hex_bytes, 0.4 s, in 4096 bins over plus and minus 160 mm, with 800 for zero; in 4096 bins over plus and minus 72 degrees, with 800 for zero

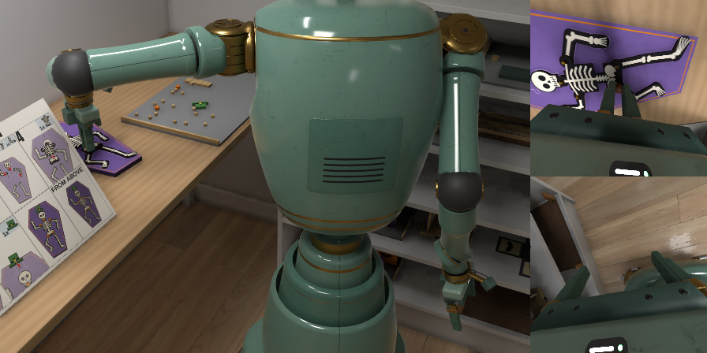R 505 1180 1133, 29 96 1, -50 16 -85, 110. L -457 828 1368, 0 100 0, 61 0 -79, 13. Base. Camera 1648, 0 56 83, 100 0 0

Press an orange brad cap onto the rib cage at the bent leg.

80080080080080080000080180E862800800800FFF800800800
